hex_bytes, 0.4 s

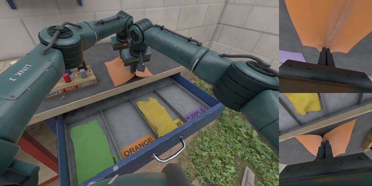R -31 287 493, -18 89 41, -91 0 -40, 2. L -101 289 656, -18 90 41, -92 0 -40, 2. Base. Head 14 41. Camera 1175, 0 66 75, 100 0 0

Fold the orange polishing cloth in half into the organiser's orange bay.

7CE7E953D81286C7CFF657DA80253B81084F7D2F7C800800800800800
